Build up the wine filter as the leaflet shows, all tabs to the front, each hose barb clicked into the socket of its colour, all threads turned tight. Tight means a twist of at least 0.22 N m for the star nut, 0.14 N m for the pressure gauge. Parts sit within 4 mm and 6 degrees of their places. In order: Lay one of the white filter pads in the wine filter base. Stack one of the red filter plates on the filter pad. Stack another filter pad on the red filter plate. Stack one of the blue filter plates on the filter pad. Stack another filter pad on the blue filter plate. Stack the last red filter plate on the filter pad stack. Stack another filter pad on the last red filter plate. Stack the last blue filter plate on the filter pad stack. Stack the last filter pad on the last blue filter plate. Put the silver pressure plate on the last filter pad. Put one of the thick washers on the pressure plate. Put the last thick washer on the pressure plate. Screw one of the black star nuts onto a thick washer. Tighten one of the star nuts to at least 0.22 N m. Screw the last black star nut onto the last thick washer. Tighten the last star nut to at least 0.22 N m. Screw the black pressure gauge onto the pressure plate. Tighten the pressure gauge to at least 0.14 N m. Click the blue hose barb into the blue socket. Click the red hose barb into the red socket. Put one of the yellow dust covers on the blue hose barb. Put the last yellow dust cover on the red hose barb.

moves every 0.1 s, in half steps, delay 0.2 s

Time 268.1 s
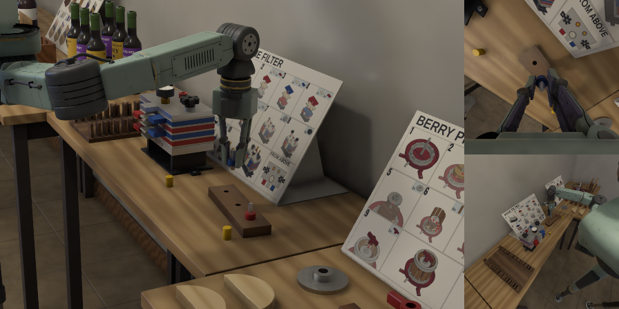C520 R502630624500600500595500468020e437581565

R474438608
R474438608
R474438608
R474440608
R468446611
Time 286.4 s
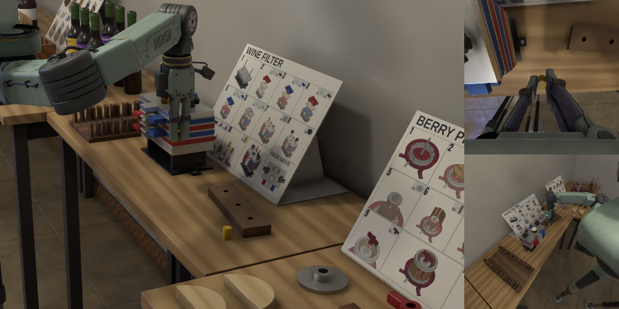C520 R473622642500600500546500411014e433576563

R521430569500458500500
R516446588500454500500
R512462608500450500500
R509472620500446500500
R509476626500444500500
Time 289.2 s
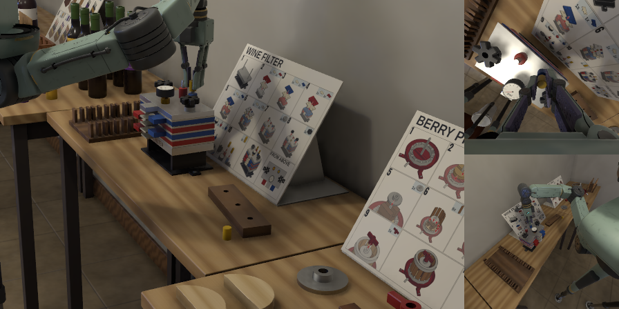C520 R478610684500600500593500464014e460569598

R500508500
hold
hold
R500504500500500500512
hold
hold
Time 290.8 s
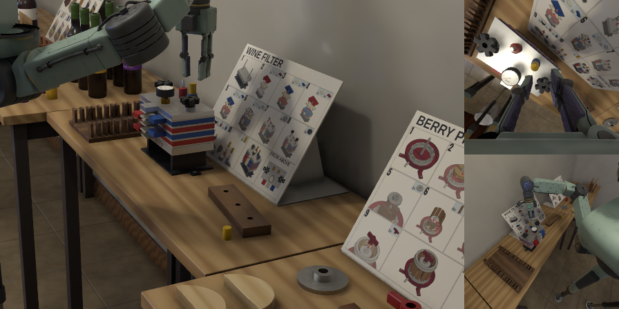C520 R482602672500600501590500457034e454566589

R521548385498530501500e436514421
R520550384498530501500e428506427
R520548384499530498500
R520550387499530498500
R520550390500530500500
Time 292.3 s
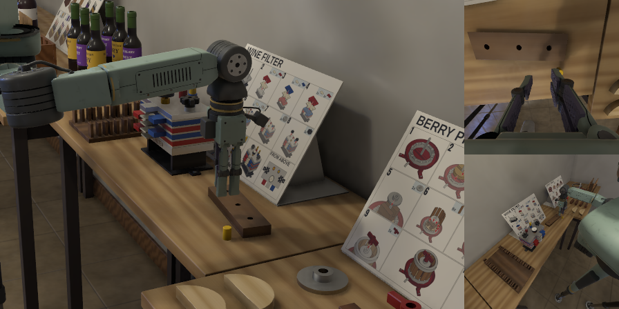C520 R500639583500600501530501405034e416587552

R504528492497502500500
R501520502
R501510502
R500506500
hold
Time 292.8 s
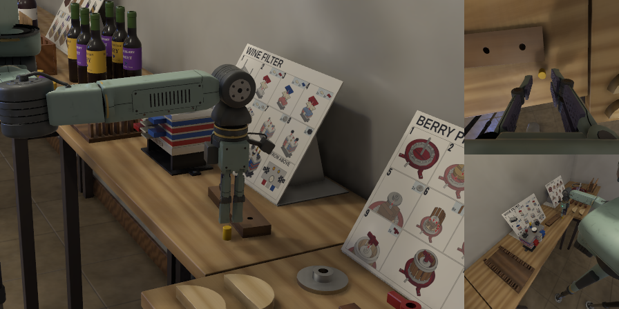C520 R501646577500600500525500403034e415590551

hold
hold
R501528502
R503550500
R502550499
R502526499500500500466
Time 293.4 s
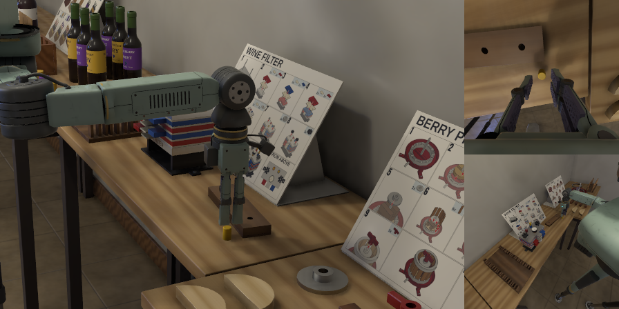C520 R501650577500600500525500403034e415592551

R500510500
hold
hold
hold
R500500500
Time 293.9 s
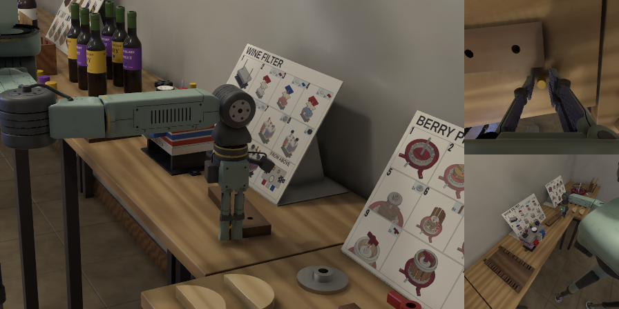C520 R501655577500600500525500403018e415594551

hold
hold
hold
hold
R498460507
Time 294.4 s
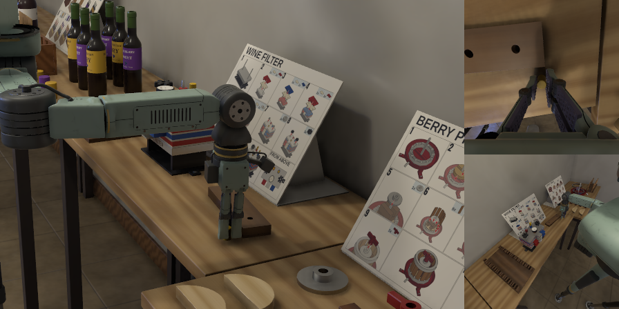C520 R501655577500600500525500403015e415594551

R494422518e500466503
R487414550e504466505
R480432585500498500500e508470506
R475444607e517466511
R473446614501498502500
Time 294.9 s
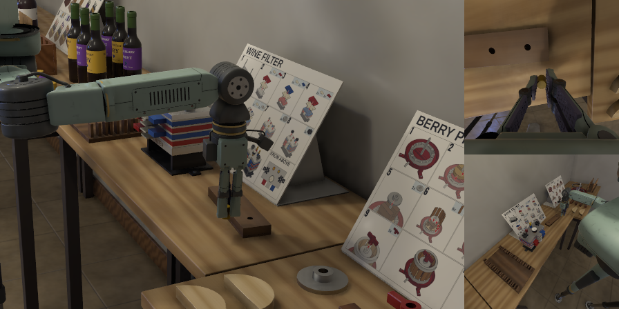C520 R499642584500600500525500403015e416587552

R472448613
R473448614501498502500
R472448613
R472446615
R472448613
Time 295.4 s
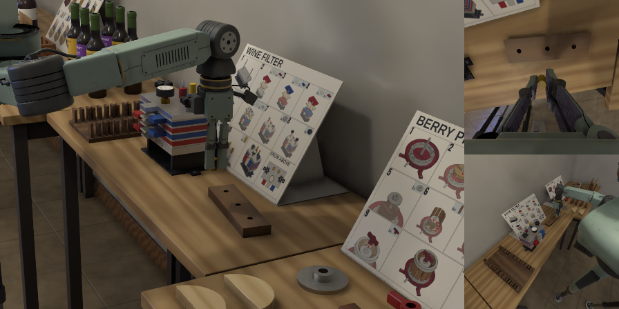C520 R492628613500600499527499404015e423577557

R473448611503498500500
R472446613
R473448611501498502500
R473448611
R473450611501498502500
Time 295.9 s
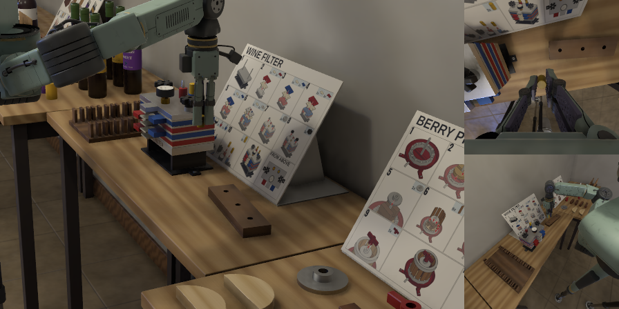C520 R484614642501600500528500404015e435566569

R472450615e563482572
R474456616e568494578
R477470619e562486586
R479482622500498500500e561490595
R479492622e562506599
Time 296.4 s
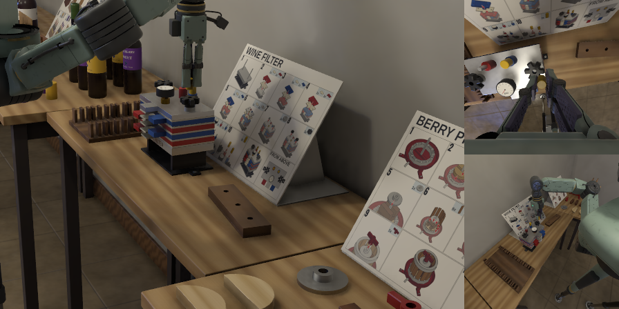C520 R476602671500600500529500404015e450559590

R483502616e551504595
R489516574
R496524529
R501526502
R502518496
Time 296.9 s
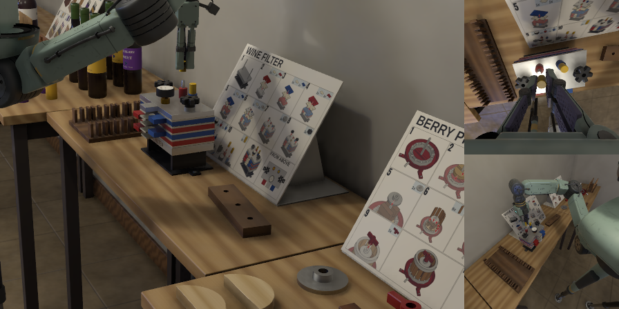C520 R471602696500600499530499405015e460559609

R500510497
R500504500
hold
hold
hold
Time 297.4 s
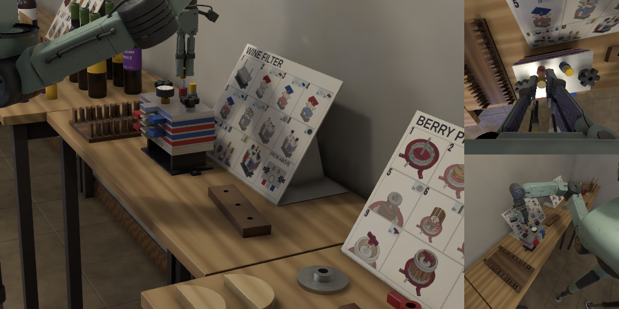C520 R471605696500600500530500405015e460560608

R502502499
R503506500
R503510500
R503510500
R500510500
R500510500
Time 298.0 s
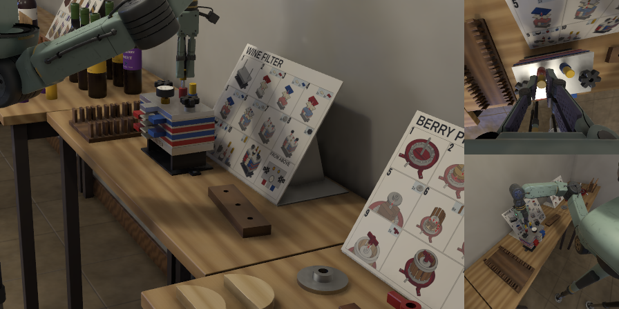C520 R472607696500600500530500405015e461561608

R500512500
R500512500
R500512500
R500510500
R500510500
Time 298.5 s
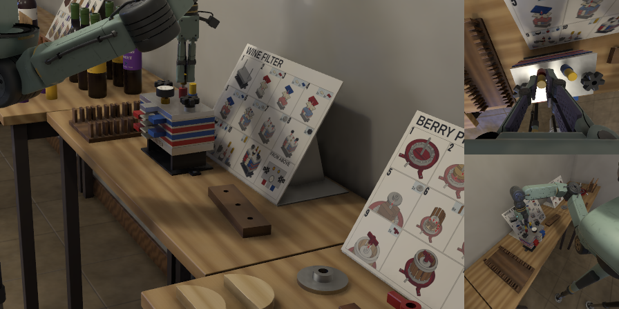C520 R472610696500600500530500405015e461562608

R500510500
R500508500
hold
hold
R500500500
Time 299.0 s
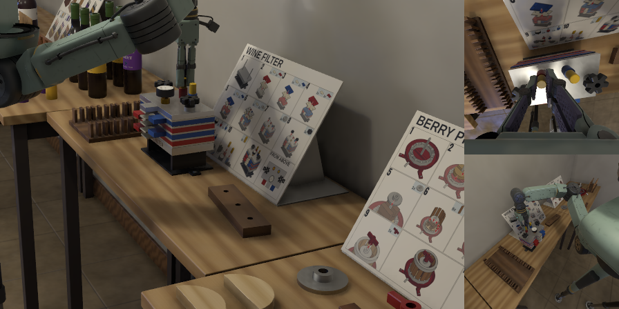C520 R472611696500600500530500405015e461563607

hold
hold
hold
R500500500500500500512
hold
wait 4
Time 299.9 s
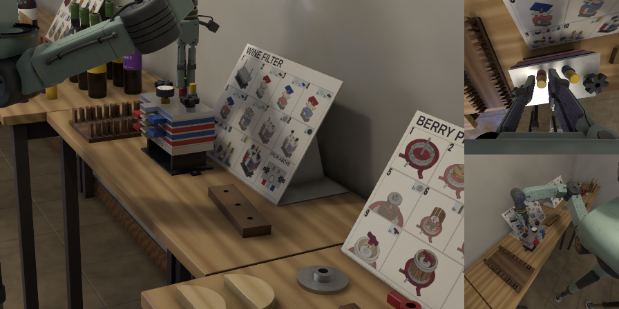C520 R472611696500600500530500405027e461563607

R500488500
R500458500
R486436493500498500523
R451442476
R421460459500500500500
R406468451
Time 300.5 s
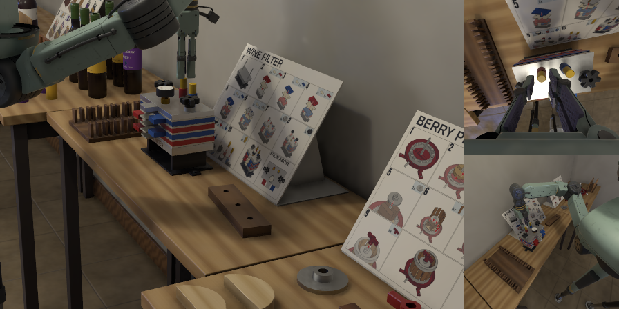C520 R470603695500600500531500405029e458558606

R405470452
R406470454e468490456
R414474457
R440486469
R462496480
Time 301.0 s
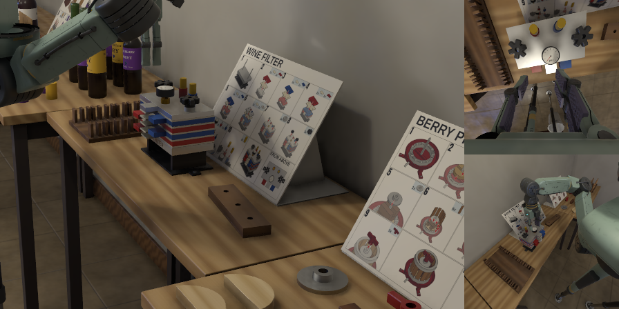C520 R447594683501600500530500405050e450554594

R480500488
R488500495
R493500498
R496500498
hold
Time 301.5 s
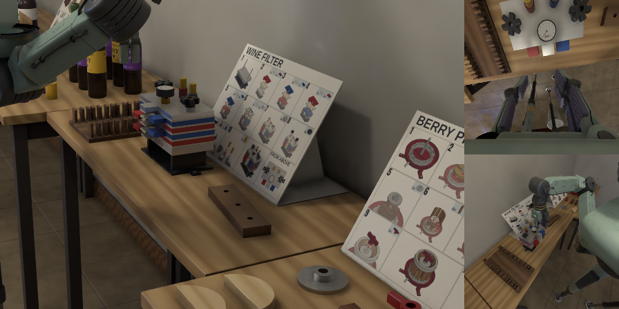C520 R439593678500600500530500405050e448553591

hold
hold
hold
hold
hold
